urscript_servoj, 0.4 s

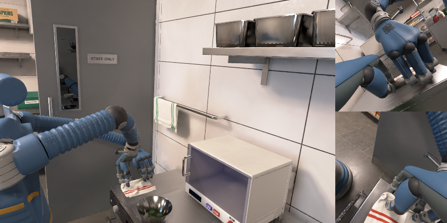R joints 107 -10 41 68 -30 -39 -48, 640 129 38, 1 -33 -95, -4 94 -33, 26, tips 26 48 198, 37 101 199, 7 101 200, -22 101 194. L joints 73 29 82 45 -13 -65 -106, 779 130 37, 3 -53 -84, -3 84 -54, 0, tips 27 -64 198, 37 -87 201, 7 -83 199, -22 -81 194. Torso joints 210. Camera 90 -1157 859, 54 81 -23, 84 -54 4
servoj([1.8611, -0.1782, 0.7080, 1.1927, -0.5321, -0.6840, -0.8453]) # right
rq_move(211) # right
set_thumb([0.026, 0.048, 0.198]) # right
set_index([0.037, 0.101, 0.199]) # right
set_middle([0.007, 0.101, 0.200]) # right
set_ring([-0.022, 0.101, 0.194]) # right
servoj([1.2711, 0.5054, 1.4356, 0.7864, -0.2269, -1.1318, -1.8519]) # left
rq_move(255) # left
set_thumb([0.027, -0.064, 0.198]) # left
set_index([0.037, -0.087, 0.201]) # left
set_middle([0.007, -0.083, 0.199]) # left
set_ring([-0.022, -0.081, 0.194]) # left
set_torso([0.210])

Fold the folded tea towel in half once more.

servoj([1.8629, -0.1831, 0.7107, 1.1861, -0.5298, -0.6901, -0.8437]) # right
set_thumb([0.026, 0.049, 0.198]) # right
set_middle([0.007, 0.102, 0.200]) # right
set_ring([-0.022, 0.102, 0.194]) # right
set_thumb([0.030, -0.093, 0.186]) # left
set_index([0.036, -0.066, 0.192]) # left
set_middle([0.008, -0.076, 0.196]) # left
